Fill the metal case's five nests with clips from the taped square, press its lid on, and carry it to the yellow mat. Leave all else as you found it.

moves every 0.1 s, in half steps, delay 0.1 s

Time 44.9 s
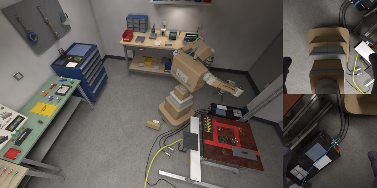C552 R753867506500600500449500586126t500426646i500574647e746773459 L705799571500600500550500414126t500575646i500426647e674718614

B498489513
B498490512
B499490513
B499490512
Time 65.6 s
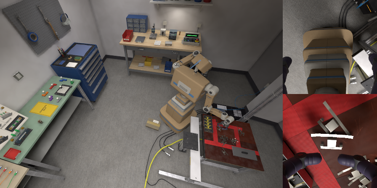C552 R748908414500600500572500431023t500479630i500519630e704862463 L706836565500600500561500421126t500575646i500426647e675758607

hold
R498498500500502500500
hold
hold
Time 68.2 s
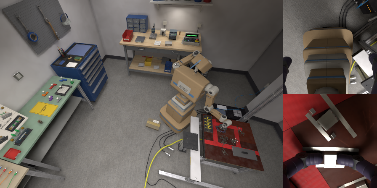C552 R746921410500600501573500432018t500482630i500517630e706862464 L706836565500600500561500421126t500575646i500426647e675758607

Rt500503500
Rt500499499i500498499
Rt500501498i500495497
Ri500494497
R498498500t500504499i500494498
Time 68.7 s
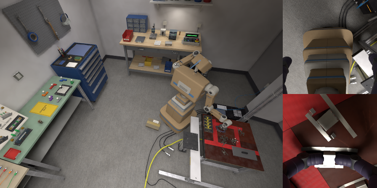C552 R746921410500600501573500432014t500483629i500514629e707862464 L706836565500600500561500421126t500575646i500426647e675759607

Rt500504499
hold
hold
R498486500
R498472500498498498500
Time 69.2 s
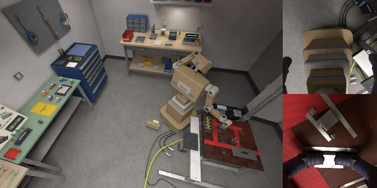C552 R746921410500600501573500432013t500484629i500514630e706862464 L706836565500600500561500421126t500575646i500426647e675758607

R498456500
R498444502500502500500
R496448501502510500500
R490462502502520500500
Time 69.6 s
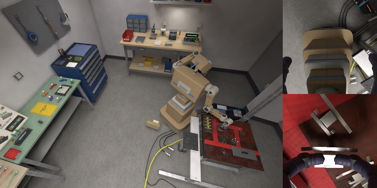C552 R746912410501600499572499431013t500484630i500514630e704862463 L706836565500600500561500421126t500575646i500426647e675758607

R485478505500532500500
R477490507500546500500
R471498508502560500500
R468500511502570500500
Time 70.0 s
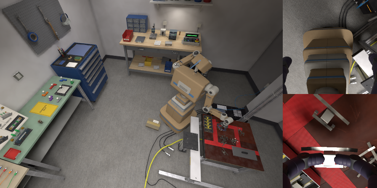C552 R743908411501600499555499416013t500484630i500514630e702862463 L706836565500600500561500421126t500575646i500426647e675758607

R464500512500576500500
R463500510500580500500
R464500512500580500500
R464500512502578500500
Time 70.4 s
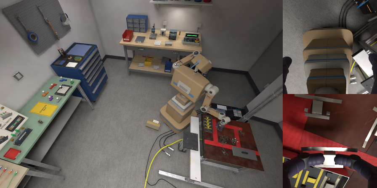C552 R735909413501600499493499400013t500484630i500514630e693863465 L706836565500600500561500421126t500575646i500426647e675758607

R463500510502578500500
R464500512500578500500
R464500512500580502500
R464500512500578500500
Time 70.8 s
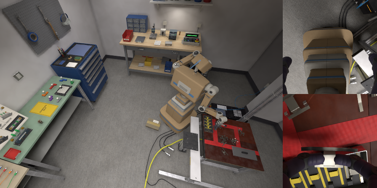C552 R728909416501600499444500417013t500484630i500514630e688862466 L706836565500600500561500421126t500575646i500426647e675759607

R464500512500578500500
R463500510500578500500
R464502512502578500500
R466500511502576500500
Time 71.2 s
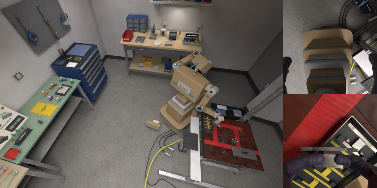C552 R719910418500600499405500470013t500484630i500514630e679861468 L706836565500600500561500421126t500575646i500426647e675759607

R469500509500566500500
R475500507500552500500
R481498506500538502500
R488498502500524502500
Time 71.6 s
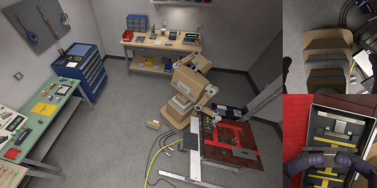C552 R714910420500600499401501512013t500484630i500514630e676860469 L706836565500600500561500421126t500575646i500426647e675759607

R494498501500512500500
hold
hold
R498510500
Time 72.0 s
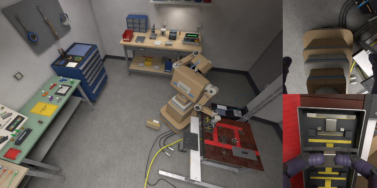C552 R712910421500600499403500524013t500484630i500514630e675860469 L706836565500600500561500421126t500575646i500426647e675759607

R498522500500502500500
R498528500
R498528500
R498524500
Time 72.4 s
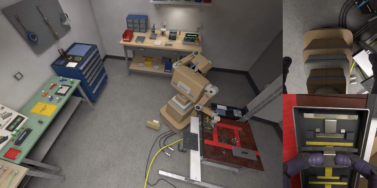C552 R712916421500600499403500525013t500484630i500514630e679861472 L706836565500600500561500421126t500575646i500426647e675759607

R500518500t500503499i500495498
R500510500t500501500i500498500
R500502500500502498500t500499500i500501500
Rt500497500i500503500
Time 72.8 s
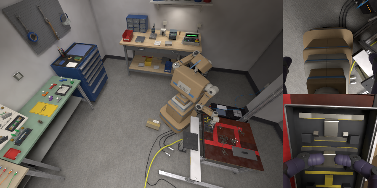C552 R712919421500600499403500525014t500484630i500514630e683862474 L706836565500600500561500421126t500575646i500426647e675758607

R500498500500500500500
hold
hold
R500486498t500497500i500502500
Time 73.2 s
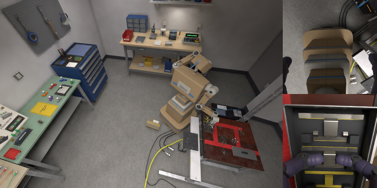C552 R713919421500600499403501526016t500483629i500515630e683862474 L706836565500600500561500421126t500575646i500426647e675759607

R500472498t500495500i500504500
R500458498t500497500i500504500
R500452500500496500500t500499500
R509462502500484500500t500501501
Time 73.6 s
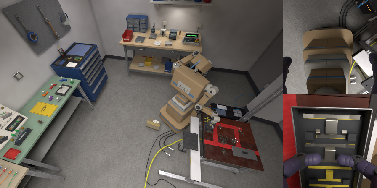C552 R713914420500600499403500526023t500479629i500519630e678861471 L706836565500600500561500421126t500575646i500426647e675759607

R521476502502472500500
R535488499502458500500
R545496501500442500500
R553498501500432500500
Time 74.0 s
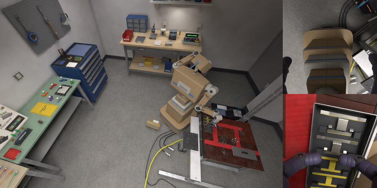C552 R717909421500600499400500506024t500479630i500520630e676860466 L706836565500600500561500421126t500575646i500426647e675759607

R557496500502428500500
R560496502502426498500
R562496501500424498500
R560494502500424500500
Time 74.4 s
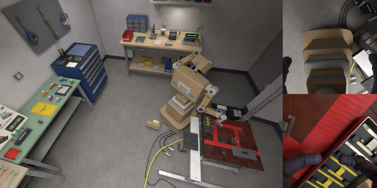C552 R730909421500600500412500453024t500480630i500520630e685861464 L706836565500600500561500421126t500575646i500426647e675759607

R560494502500424500500
R559496500500424498500
R557496500500426498500
R553496501502434498500
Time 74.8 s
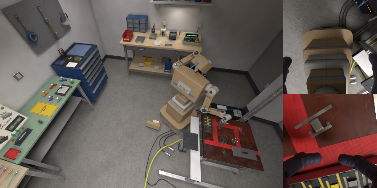C552 R744909421499600499452499412024t500480630i500520630e694862462 L706836565500600500561500421126t500575646i500426647e675758607

R546496503502444500500
R533496501500458500500
R518496500500472498500
R508496500500488498500
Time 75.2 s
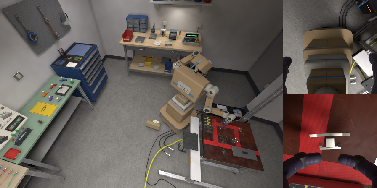C552 R754908421499600500493500400024t500480630i500520630e703862461 L706836565500600500561500421126t500575646i500426647e675758607

hold
hold
hold
R498512500
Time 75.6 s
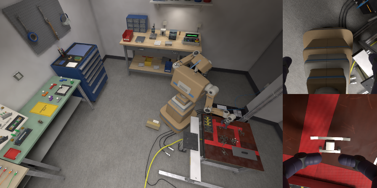C552 R755908421500600500498500400024t500480630i500520630e704862461 L706836565500600500561500421126t500575646i500426647e675758607

R498528500
R498540502
R500546500
R498540500
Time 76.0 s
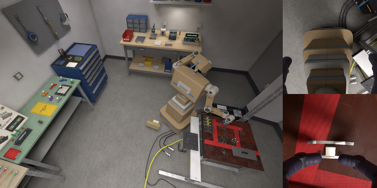C552 R755917421499600500498500400024t500480630i500520630e706862465 L706836565500600500561500421126t500575646i500426647e675758607

R498530502
R498514500
hold
Ri500500501
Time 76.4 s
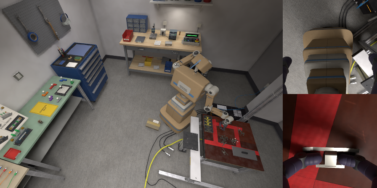C552 R755921421500600500498500400024t500480630i500520630e707862466 L706836565500600500561500421126t500575646i500426647e675758607

Rt500505501i500496501
hold
Rt500504500i500495500
Rt500503500i500495500
Rt500497500i500499500
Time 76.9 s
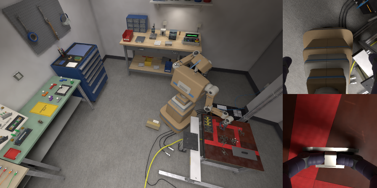C552 R755921421500600500498500400015t500484630i500516630e707862466 L706836565500600500561500421126t500575646i500426647e675758607

Rt500499499i500498499
Rt500501498i500495497
Rt500503499
Rt500504499i500495498
Ri500496499
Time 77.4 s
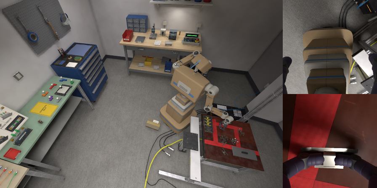C552 R755922421500600500498500400014t500484629i500514629e707862466 L706836565500600500561500421126t500575646i500426647e675758607

hold
hold
R498486500i500495498
R498470500
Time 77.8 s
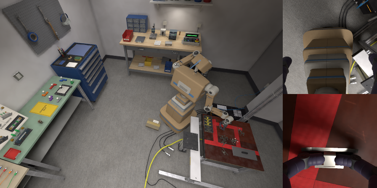C552 R755921421500600500498500400014t500484629i500515630e707862466 L706836565500600500561500421126t500575646i500426647e675758607

R498452500
R496442499500502500500
R490448502502512500500
R482462504502522500500
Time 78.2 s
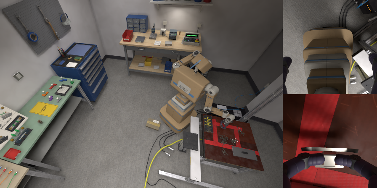C552 R755911421500600499497499400013t500484629i500514630e704862463 L706836565500600500561500421126t500575646i500426647e675758607

R471478508500536500500
R461494510500550500500
R450500513502564500500
R442502516502574500500
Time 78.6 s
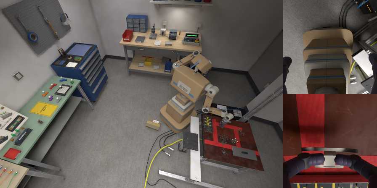C552 R746908423500600500459500409013t500484629i500514630e695862463 L706836565500600500561500421126t500575646i500426647e675758607

R438502517500578502500
R438502517500580502500
R438502517502580500500
R438502517502580500500
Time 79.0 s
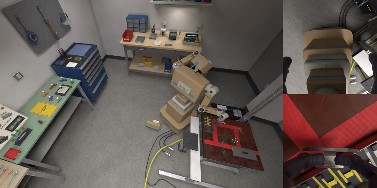C552 R735909427500600500418500443013t500484629i500514630e686862464 L706836565500600500561500421126t500575646i500426647e675758607

R438502517500580502500
R440502517500578502500
R448500513500568500500
R455500511500556500500
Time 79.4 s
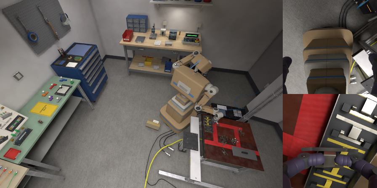C552 R721910431501600500400501504013t500484629i500514630e673859470 L706836565500600500561500421126t500575646i500426647e675759607

R469500509500540502500
R478500505500526502500e484492493
R488498502e491496488
R496498501502502500500e497498495
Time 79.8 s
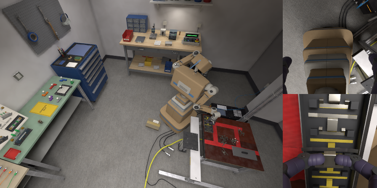C552 R716910432500600500403500525013t500484629i500514630e670858471 L706836565500600500561500421126t500575646i500426647e675758607

hold
R498498500500500500500
R498498500
hold
hold
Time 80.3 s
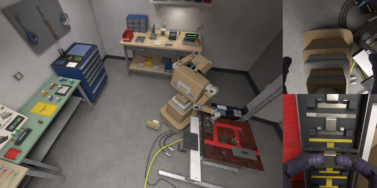C552 R716910432500600501403500525013t500484629i500514630e669858471 L706836565500600500561500421126t500575646i500426647e675758607

R498510498
R498522498
R498530500e519510514
R496530499e522510516
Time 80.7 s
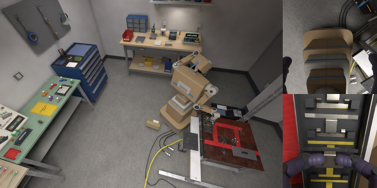C552 R716914432500600501403500525013t500484629i500514630e671859472 L706836565500600500561500421126t500575646i500426647e675758607

R496526499e524508517
R498518500i500496498
R500510500t500501500i500498500
Rt500499500i500501500
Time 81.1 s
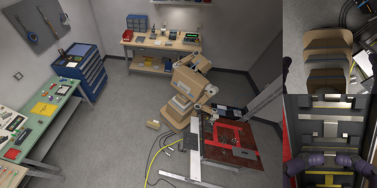C552 R716919432500600501403500525013t500484629i500515630e676861476 L706836565500600500561500421126t500575646i500426647e675758607

Rt500497500i500502500
hold
hold
Ri500502500
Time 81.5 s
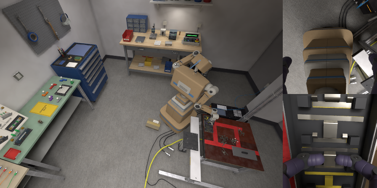C552 R716919432500600500403500525014t500484628i500515629e677861476 L706836565500600500561500421126t500575646i500426647e675758607

R500496500t500495501i500504500
R502486500i500505501
R502472500t500494501i500505501
R500456500500498500500
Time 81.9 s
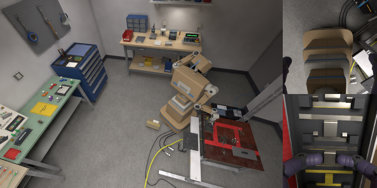C552 R716918432500600500403500525022t500480629i500518630e675860475 L706836565500600500561500421126t500575646i500426647e675758607

R500448498500494500500t500500501i500501500
R505462493502482500500
R509480486502468500500
R515490476500450500500t500501500i500500501
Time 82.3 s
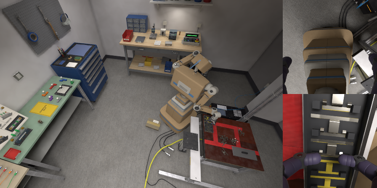C552 R717909431500600500401500515025t500479630i500520630e669858468 L706836565500600500561500421126t500575646i500426647e675758607

R520496469500436500500
R524498466500426500500
R525496464500422500500
R525496462500420498500
